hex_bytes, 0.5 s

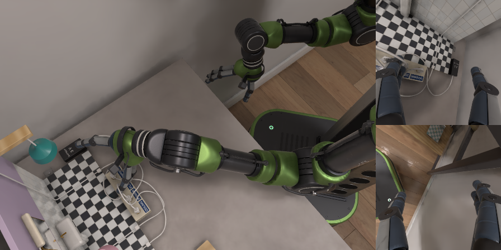R 118 1007 548, -46 88 -8, -85 -41 32, 126, tips 0 -75 146, 12 74 147, -12 74 147. L -222 805 226, -68 72 -18, -65 -47 60, 126, tips 0 75 145, 12 -74 147, -12 -73 147. Camera 1684, -2 92 38, 100 2 0

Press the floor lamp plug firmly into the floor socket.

8008008008008008000008008008008008008008008008007E97EA8318008008000008008008008008008008007F2803
